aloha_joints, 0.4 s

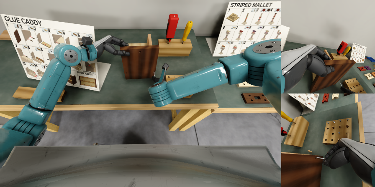R joints 80 19 -117 110 24 -86 -127, 479 -73 859, 79 41 -46, 2 -76 -65, 0, tips 15 38 123, 16 58 125, 6 44 67. L joints 29 24 -23 105 59 -51 50, 527 56 992, -2 -90 -45, -100 0 4, 11, tips 16 -33 124, 22 -59 125, 5 -60 124. Torso joints 327. Base. Head 0 62. Camera 125 0 1363, 47 0 -88, 0 -100 0
[0.500, 0.426, -0.402, 1.834, 1.025, -0.893, 0.880, 0.12, 0.016, -0.033, 0.124, 0.022, -0.059, 0.125, 0.005, -0.060, 0.124, 1.390, 0.338, -2.046, 1.927, 0.421, -1.500, -2.214, 0.00, 0.015, 0.038, 0.123, 0.016, 0.058, 0.125, 0.006, 0.044, 0.067, 0.327, 0.000, 0.000, 0.000, -0.001, 1.081]

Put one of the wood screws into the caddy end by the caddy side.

[0.502, 0.424, -0.404, 1.826, 1.026, -0.891, 0.874, 0.00, 0.022, -0.077, 0.098, 0.019, -0.030, 0.110, 0.005, -0.045, 0.117, 1.395, 0.335, -2.041, 1.914, 0.430, -1.491, -2.224, 0.00, 0.015, 0.039, 0.124, 0.016, 0.055, 0.124, 0.006, 0.044, 0.068, 0.326, 0.000, 0.000, 0.000, -0.002, 1.080]
